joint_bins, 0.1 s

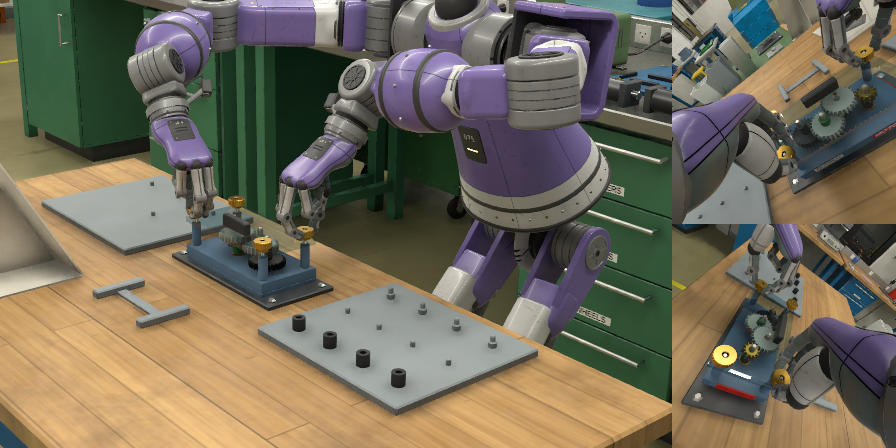R joints 121 41 -97 86 117 -56 -44, 552 -88 92, 0 -1 -100, 17 99 0, 16, tips 14 31 124, 24 63 125, 6 62 124, -10 42 57. L joints 126 43 -102 129 52 -80 92, 472 87 92, 0 0 -100, -100 1 0, 16, tips 16 -33 124, 25 -62 125, 5 -65 124, -10 -42 56. Torso joints 403. Base. Camera 1408 1311 662, -59 -73 -34, -78 63 1

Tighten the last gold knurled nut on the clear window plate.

130 130 125 133 123 133 141 4 128 128 128 128 128 128 128 128 128 128 128 128 128 131 128 128 128 134 120 2 128 128 128 128 128 128 128 128 128 128 128 128 128 128 128 128
